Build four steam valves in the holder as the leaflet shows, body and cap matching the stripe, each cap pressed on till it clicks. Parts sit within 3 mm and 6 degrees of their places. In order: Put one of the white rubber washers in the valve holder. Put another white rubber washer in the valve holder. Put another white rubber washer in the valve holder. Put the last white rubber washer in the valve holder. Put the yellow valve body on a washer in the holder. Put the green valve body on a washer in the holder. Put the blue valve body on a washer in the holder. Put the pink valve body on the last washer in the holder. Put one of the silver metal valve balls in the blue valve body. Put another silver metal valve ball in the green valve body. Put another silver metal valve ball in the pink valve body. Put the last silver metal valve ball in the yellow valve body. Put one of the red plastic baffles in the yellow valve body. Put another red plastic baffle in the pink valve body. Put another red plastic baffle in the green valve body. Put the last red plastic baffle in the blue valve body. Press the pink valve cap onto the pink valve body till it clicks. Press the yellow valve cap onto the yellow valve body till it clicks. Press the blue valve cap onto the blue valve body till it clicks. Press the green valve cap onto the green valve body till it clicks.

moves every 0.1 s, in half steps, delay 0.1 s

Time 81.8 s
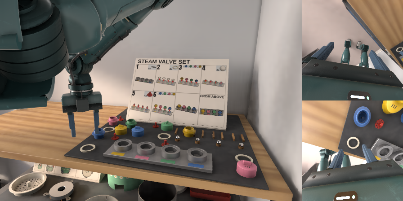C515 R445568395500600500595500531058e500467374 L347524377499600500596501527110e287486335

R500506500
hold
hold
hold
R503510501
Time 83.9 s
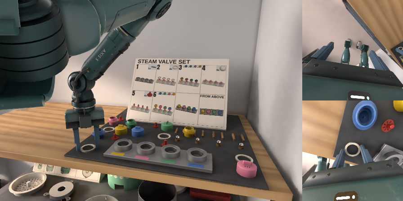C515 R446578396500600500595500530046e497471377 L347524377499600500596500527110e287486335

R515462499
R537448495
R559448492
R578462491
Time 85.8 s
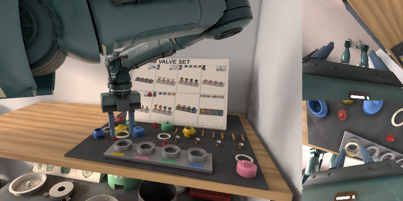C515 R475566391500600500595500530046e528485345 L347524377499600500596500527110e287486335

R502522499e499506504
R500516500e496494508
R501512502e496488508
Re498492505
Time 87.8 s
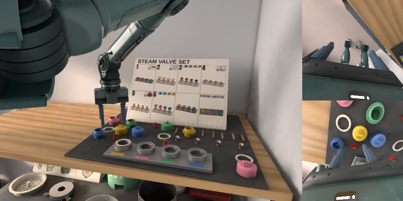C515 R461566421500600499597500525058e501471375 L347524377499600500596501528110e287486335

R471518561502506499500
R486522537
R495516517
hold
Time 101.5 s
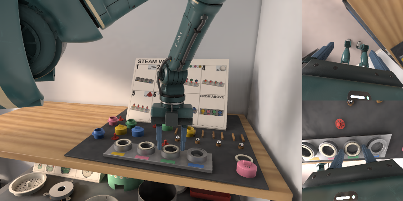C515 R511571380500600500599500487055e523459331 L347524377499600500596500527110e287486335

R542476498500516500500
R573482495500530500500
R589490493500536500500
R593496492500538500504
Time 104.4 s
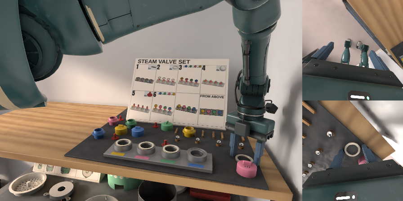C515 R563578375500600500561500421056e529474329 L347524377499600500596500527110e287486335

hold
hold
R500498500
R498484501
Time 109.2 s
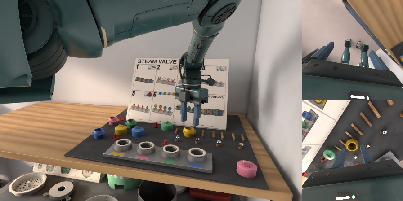C515 R532566416500600500561500421046e524477349 L347524377499600500596500527110e287486335

R498512501
R499524503500500500503
R501530502
R500526500500500500496
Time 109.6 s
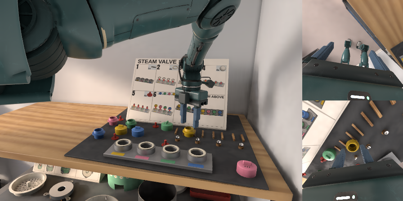C515 R532569417500600500561500421049e524480351 L347524377499600500596500527110e287486335

R498518501
R498510501
R500504500
hold
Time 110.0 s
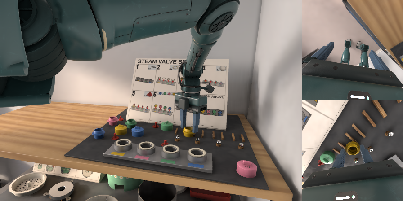C515 R532573417500600500561500421045e524481352 L347524377499600500596500527110e287486335

R500500500500500500482
hold
hold
hold
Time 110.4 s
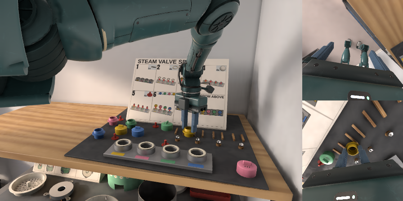C515 R532573416500600500561500421032e524481352 L347524377499600500596500527110e287486335

R500496500
R497482499500498500492
R490464495
R460442484
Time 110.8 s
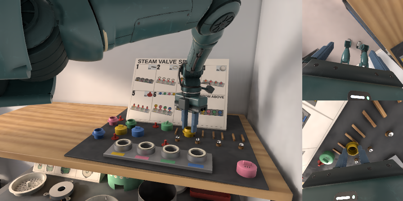C515 R531572415500600499562499421033e524480350 L347525377499600500596501528110e287486335

R429428474
R406438464503502501500
R404478452498502501503
R404500452e479450495
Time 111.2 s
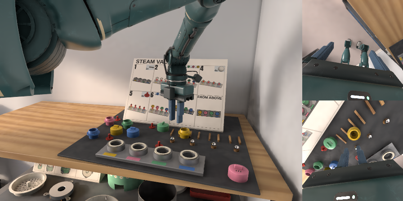C515 R513561409501600500562500421027e522467345 L346524377500600500596500528110e287486335

R401502450e477454502
R399500449e477462506
R402500452e476468511
R405500454e474472516
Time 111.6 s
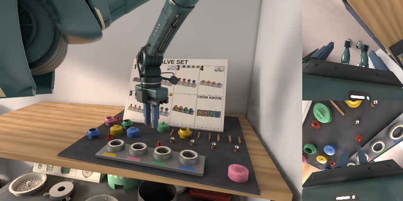C515 R492562399501600500562500421027e517458347 L347524377499600500596501528110e287486335

R408500457e471476521
R428500466499500503500e476484521
R454500478
R477500489
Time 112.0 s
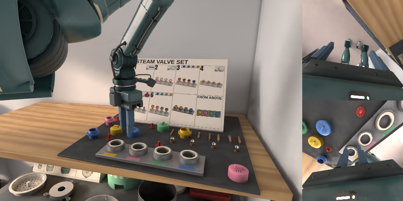C515 R476561392500600500562500421027e511454351 L347524377499600500596500527110e287486335

hold
hold
hold
hold
R513500506500514500505
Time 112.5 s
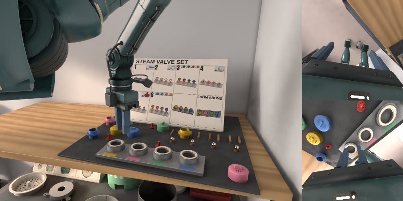C515 R475561391500600500562500421027e511454351 L347524377499600500596500527110e287486335

R531500514500526500510
R554500525500530500500
R574500533500532500505
R583500536500532500500
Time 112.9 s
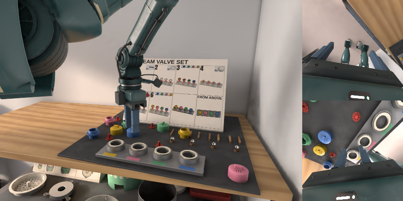C515 R488561397499600500540500408042e514456348 L347524377499600500596500527110e287486335

R586500539499530498505
R587500541499530498500e512518498
R587500541502530499505
R589502540501530497500
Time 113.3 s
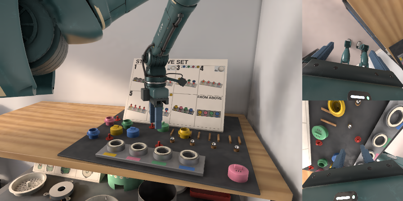C515 R505561404499600500521500402052e518460346 L347524377500600500596500527110e287486335

R588502538499530498505
R584508538500530500500
R574516535502530499500
R551522524501524497500
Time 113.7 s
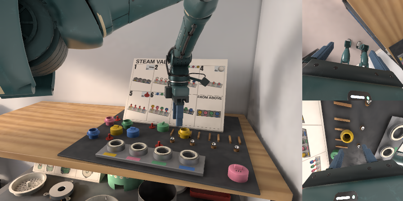C515 R523563412499600500498500400057e522469348 L347524377499600500596500527110e287486335

R527524511501518497500
R510516505
hold
R500500500500500500500
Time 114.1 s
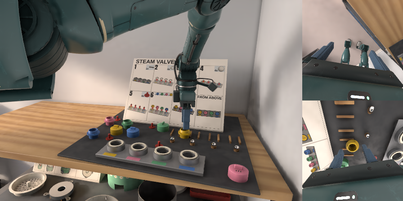C515 R527567413500600500489500401057e522472350 L347524377499600500596500527110e287486335

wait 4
R498500501
hold
R498500501
hold
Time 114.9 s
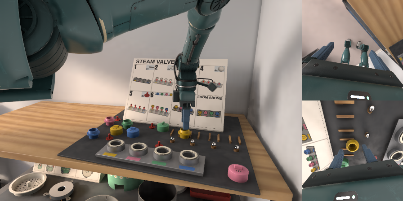C515 R527567414500600500490500401057e522472350 L347524377499600500596500527110e287486335

hold
hold
R500510500
R498520501500500500503e497506510
R498526501
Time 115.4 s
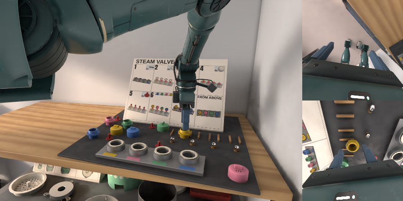C515 R527569414500600500489500401059e522473351 L347524377499600500596500527110e287486335

R499526503500500500496
R500522500
R500516500
R499508503
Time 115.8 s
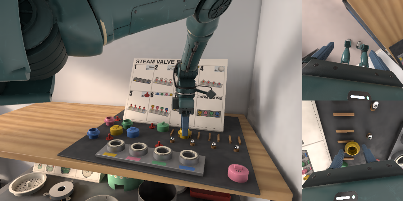C515 R527574414500600500489500401055e522476352 L347524377499600500596500527110e287486335

R500504500
R500502500
hold
hold
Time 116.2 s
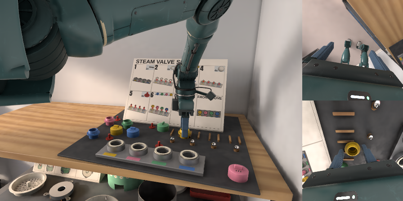C515 R526574414500600500489500401055e522476353 L347524377499600500596500527110e287486335

R500500500500500500479
hold
hold
hold
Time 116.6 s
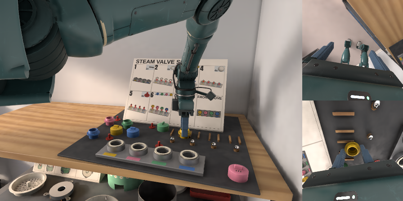C515 R526574414500600500489500401045e522476353 L347524377499600500596500527110e287486335

R500500500500498500500
R500500500500492500500
R500500500500486500500
R500500500500478500500
R499500498500474500500
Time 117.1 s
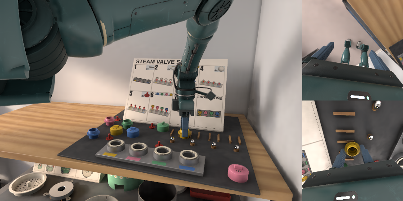C515 R527574414500600500494500400045e522477352 L347524377499600500596500527110e287486335

R499500498500482500500
hold
R499500498500496500500
hold
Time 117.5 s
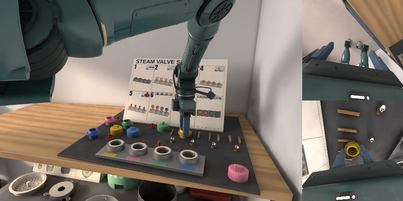C515 R527574414500600500503500400045e523477352 L347524377499600500596500527110e287486335

hold
R499500498500482500500
R499500496500466500500
R499500496500460500500
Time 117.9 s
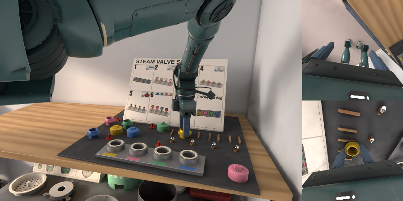C515 R526574414500600500511500401045e523477351 L347524377499600500596500527110e287486335

R498500494498462501500
R498500494497462499500
R498500494499458498500
R497500492500456500500
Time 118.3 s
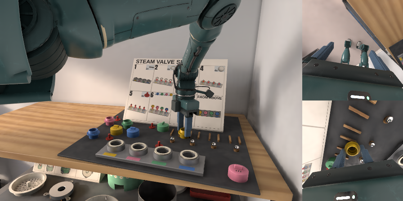C515 R526574413500600501539500408045e524479349 L347524377499600500596500528110e287486335

R499500492498456501500
R500500494497458499500
R500500494497458499500
R500500494498460501500
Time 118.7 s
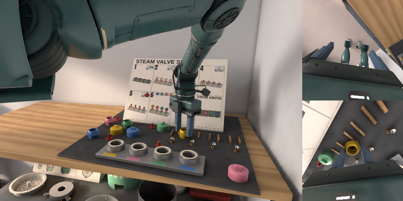C515 R526574413500600500562500421045e525480348 L347524377499600500596500528110e287486335

R500500494500462500500
R501500496499460498500
R501500496499458498500e499496498
R501500496500458500500
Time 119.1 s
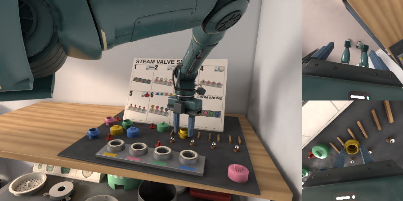C515 R525574411500600500582500443045e526480347 L347524377499600500596500527110e287486335

R501500497500460500500
R501500502502476499500
hold
hold
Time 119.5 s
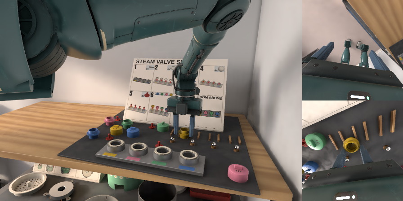C515 R526574410501600499591499459042e526480346 L347524377499600500596500527110e287486335

R500500506503498501515
R500500506503498501513
hold
hold
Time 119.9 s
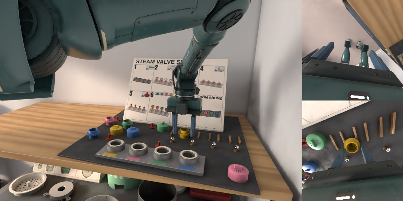C515 R526574411500600500591500460055e526481346 L347524377499600500596500528110e287486335

R500498500
R500490500
R501480502500502500500
R500476500500516500500
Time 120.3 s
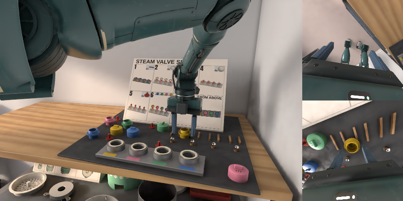C515 R526573411500600500592500460055e526479346 L347524377499600500596500527110e287486335

R500478500500532500500
R500484500498540501500
R500490500500540500493
R500492500500538500500
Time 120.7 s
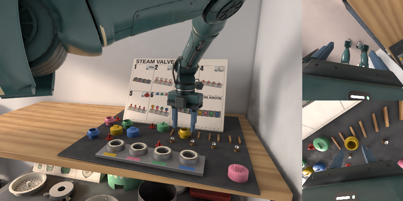C515 R526569411500600500579500439055e525475346 L347524377499600500596500527110e287486335

R500494500500538500490
R502496499500540500500
R499500498500540500493
R499500498500538500500
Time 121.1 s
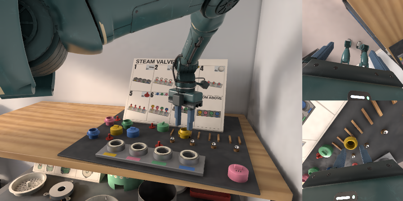C515 R526567411500600500558500419037e524473347 L347524377499600500596500527110e287486335

R500500500500538500494
R500500500500540500500e491488510
R500500500500540500493
R500500500500538500500
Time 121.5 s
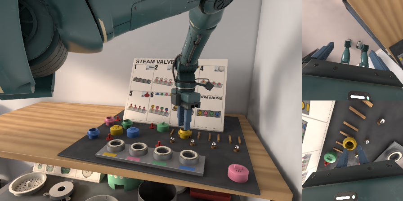C515 R526568411500600500531500405024e522471348 L347524377499600500596501527110e287486335

R500500500500538500493
R500500500500538500500
R500500500500538500500
R500500500500538500500
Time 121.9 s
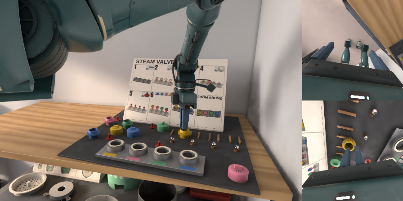C515 R525568411500600500502500400015e521469350 L347524377499600500596500528110e287486335

R500500500500540500500
R500500500500540500500
R500500500501536502500
R500500500500522500500
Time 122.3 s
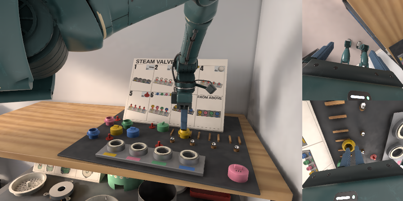C515 R525568411500600500473500404015e520468351 L347524377499600500596500527110e287486335

hold
R500500500500500500500
hold
hold
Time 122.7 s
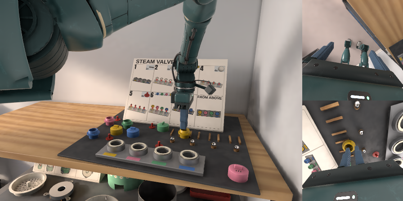C515 R525568411500600500467500406015e519467351 L347524377499600500596500527110e287486335

hold
R500510500
R500520500
R502524499
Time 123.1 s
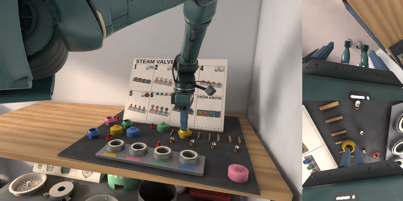C515 R525570411500600500467500406015e520469352 L347524377499600500596500527110e287486335

R500518500e499508509
R500512500e498504507
R500506500e499502504
R500504500
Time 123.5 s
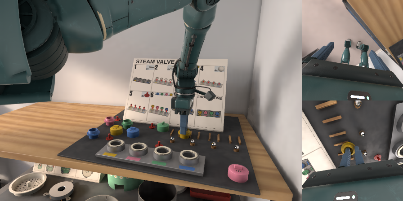C515 R526573411500600500467500406015e520470353 L347524377499600500596500527110e287486335

hold
hold
R500500500500500500485
hold
hold
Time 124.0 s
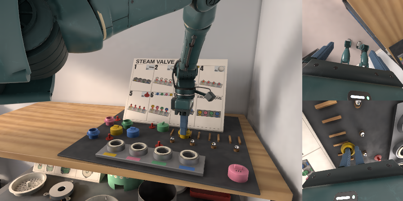C515 R526573411500600500467500406008e520470353 L347524377499600500596500527110e287486335

hold
hold
R498504501
R498510501
R499514498508500497500
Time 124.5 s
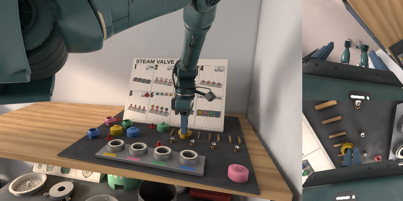C515 R526573411501600500467500406005e520470353 L347524377499600500596500527110e287486335

R499516496516500496500
R497518492519500495500
R496518489519500495500
R495518487519500495500
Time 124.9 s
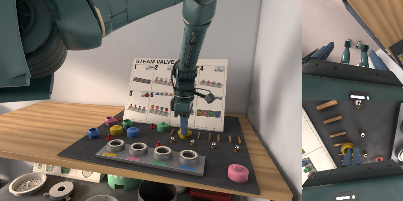C515 R526573410505599512467513406005e519465351 L346524376500600500596500527110e287486335

R495518487519500495500
hold
R494518489502500499500
hold
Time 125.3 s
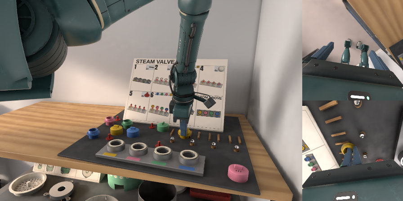C515 R525573410509597524468525409005e516461351 L346524376499600500596500528110e287486335

hold
R496516489506500500500
R497516486516500496500
R496514484517500494500
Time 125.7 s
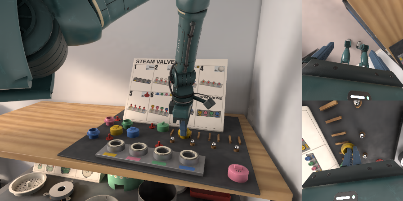C515 R525573410510595529468531410005e512457354 L347524376499600500596500527110e287486335

R494512483515500495500e392478596
R494510483517500494500e398500590
R494508483517500494500e432514560
R495506485515500495500e471516532
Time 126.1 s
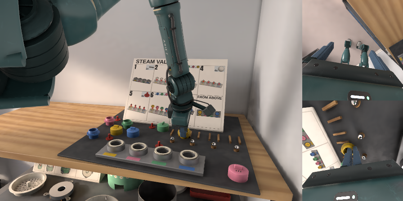C515 R525574409516587546471549418005e492455372 L347525377499600500596501528110e287486335

R496504484512500493500e487512517
R497502486e495506508
R499502492500500500500
hold
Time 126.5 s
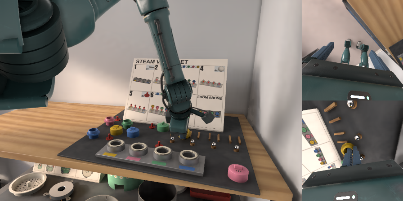C515 R524574407518584551472554421005e490457374 L347524377499600500596500527110e287486335

hold
R500488500485500505500e531470457
R497476499470500511500e573452408
R499470496466500512500
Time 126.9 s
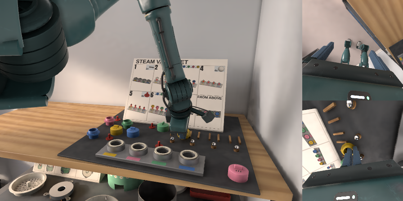C515 R524571407514590542470544415005e498452365 L347524377500600500596500527110e287486335

R501474497467500510500
R502482499467500510500
R500490500465500510500
R497494499464500511500
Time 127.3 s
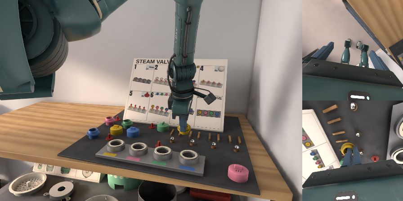C515 R524567406508597522468524408005e516457346 L347524377500600500596500527110e287486335

R499496498464500511500
R494492496474494509500
R487482492487486505500
R465478485498480501500
